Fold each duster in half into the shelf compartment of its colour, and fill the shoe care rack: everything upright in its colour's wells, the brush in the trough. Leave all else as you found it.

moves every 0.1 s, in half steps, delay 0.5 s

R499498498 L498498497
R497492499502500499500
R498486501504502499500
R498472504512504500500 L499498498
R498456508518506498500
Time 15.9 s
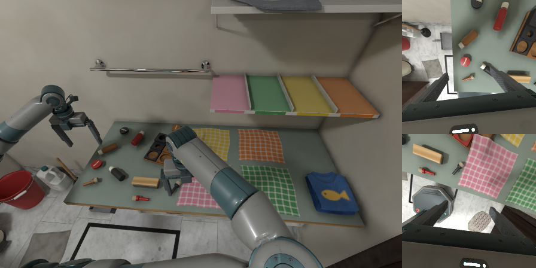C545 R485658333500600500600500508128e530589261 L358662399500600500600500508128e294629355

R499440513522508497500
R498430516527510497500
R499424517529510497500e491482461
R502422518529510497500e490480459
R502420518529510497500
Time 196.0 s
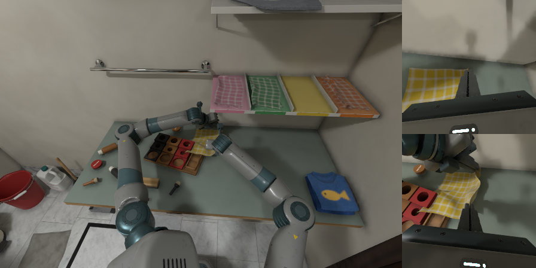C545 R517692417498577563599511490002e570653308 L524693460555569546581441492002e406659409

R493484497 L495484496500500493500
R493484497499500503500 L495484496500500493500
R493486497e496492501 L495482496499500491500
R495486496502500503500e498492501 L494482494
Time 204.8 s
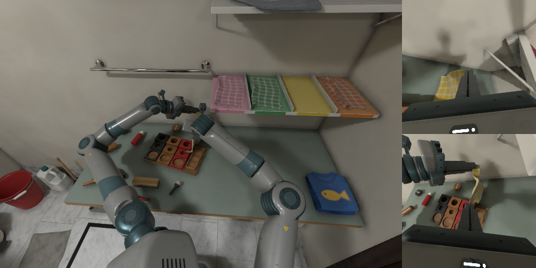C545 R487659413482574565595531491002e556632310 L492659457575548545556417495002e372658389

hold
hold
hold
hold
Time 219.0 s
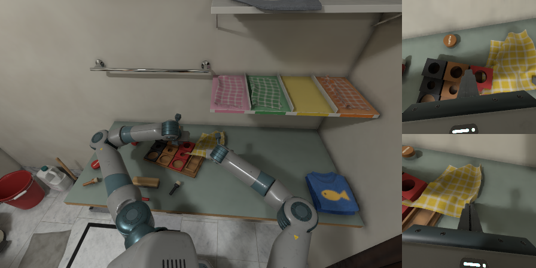C545 R520704414505577563600500492002e572652307 L467695430505586551600500491000e383658397

hold
L499516498
L499516498497500502500
hold
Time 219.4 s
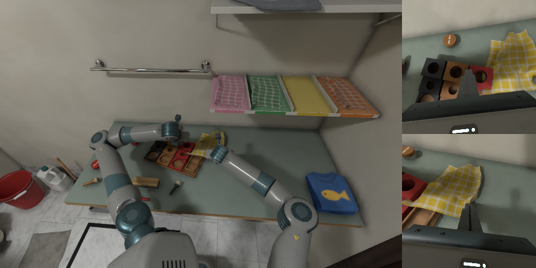C545 R520704414505577563600500491002e572652307 L467696430506585552600499491000e382658397

L499514498
hold
hold
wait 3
R500496500
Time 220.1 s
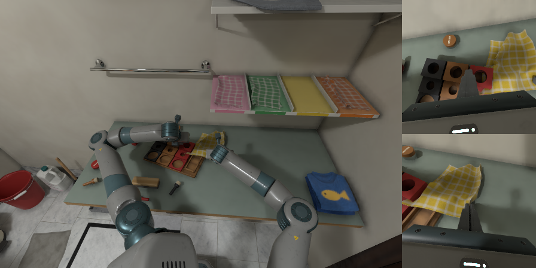C545 R520704414505577563600500492002e572652307 L467696430506585553600499490000e382658397

R498490501
R497478502
R494466502e487474506
R496458501500502500500
R496458501
R498466501
R498476501
R498486501
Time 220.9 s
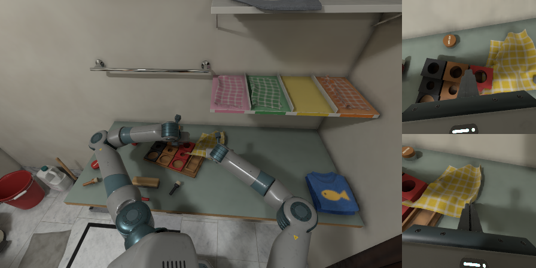C545 R520702414505578563600500491002e571650307 L467696430506585552600499490000e382658397

hold
hold
hold
hold
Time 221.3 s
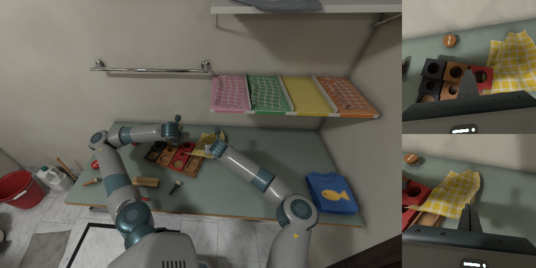C545 R519696415506578563600500490002e570646307 L467696430506585552600499490000e382658397

hold
hold
R500500500
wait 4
R502498499
R503498498
R507496496
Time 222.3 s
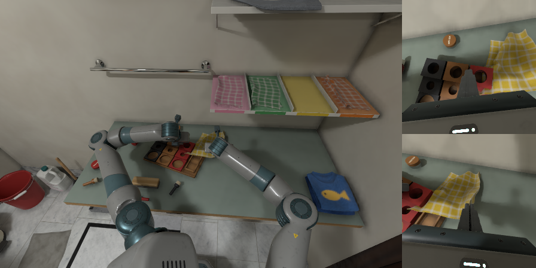C545 R519695415506578563600500491002e569646307 L467696430506585552600499490000e382658397

R509496496
R509496496
R511496498
R511496498
R512496497
R512496497
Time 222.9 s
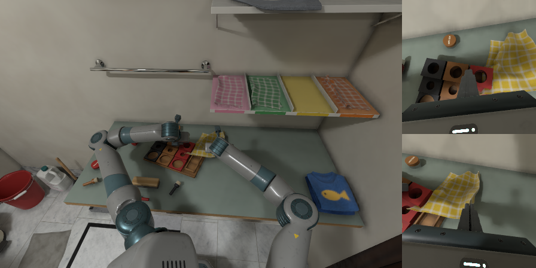C545 R520694415506578563600500490002e570646307 L467696430506585552600499490000e382658397

R514494496
R514494496
R514494496
R514494496
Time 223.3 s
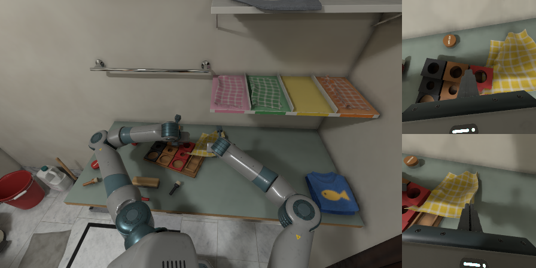C545 R522694414506578563600500491002e571646306 L467696430506585552600499490000e382658397

R517496496
R518496495
R521494496
R523494495
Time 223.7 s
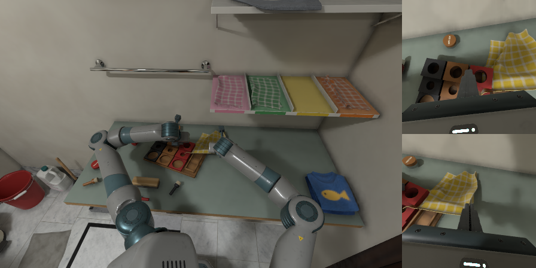C545 R524693414506578563600500491002e573646305 L467696430506585552600499490000e382658397

R526494495499502496500
R500500500500500500500
R498502501501502497500
hold
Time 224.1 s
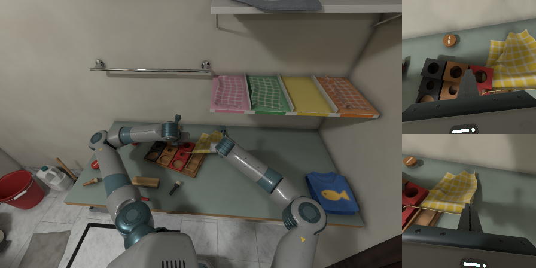C545 R525693413504578563600501491002e575646304 L467696430506585552600499490000e382658397

hold
hold
hold
R507496500499502498500
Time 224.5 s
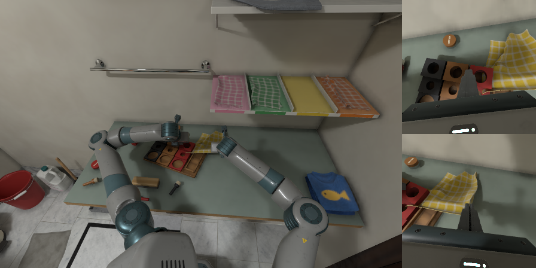C545 R525693413503578563600502492002e575647304 L467696430506585552600499490000e382658397

R504492499500502500500
R500486500501502504500
R496480501501502509500
R491476501500502514500
R487472502501502516500
R484468501500502519500
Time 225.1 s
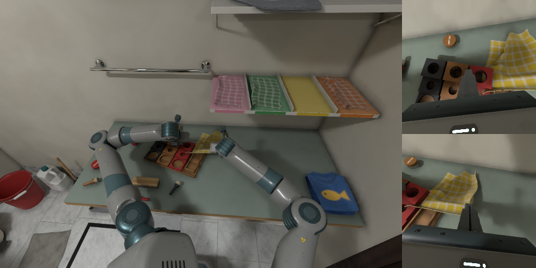C545 R525693414504578563600502491002e574646305 L467696430506585552600499490000e382658397

R481468500502500521500
R481468503502500521500
R479470504503500519500
R476468504503500519500
